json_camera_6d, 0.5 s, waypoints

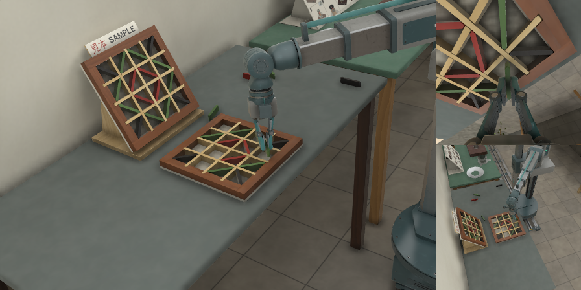R 132 -4 1510, 12 91 39, 99 -16 6, 7. Camera 910, -9 -83 -56
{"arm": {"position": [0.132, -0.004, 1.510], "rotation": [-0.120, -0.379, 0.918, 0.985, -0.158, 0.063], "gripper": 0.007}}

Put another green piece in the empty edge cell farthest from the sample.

{"arm": {"position": [0.127, -0.003, 1.512], "rotation": [-0.114, -0.379, 0.918, 0.986, -0.154, 0.059], "gripper": 0.000}}
